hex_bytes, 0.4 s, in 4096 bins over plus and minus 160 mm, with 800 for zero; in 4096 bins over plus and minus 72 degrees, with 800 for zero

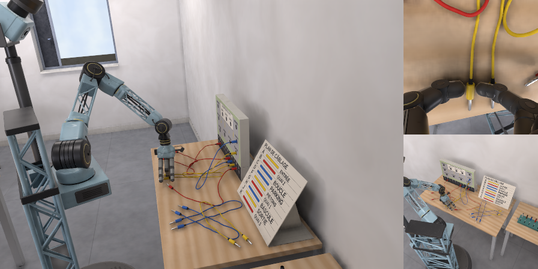R -250 879 1639, 0 99 -16, 5 -16 -99, 16, tips 0 -21 158, 30 124 157, 0 18 161, -30 125 157. Base. Camera 888, -3 37 93, 100 7 0

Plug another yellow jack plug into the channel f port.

7FB8038127FD8017F1E918008187F28008008008007E67F4800800800800800800
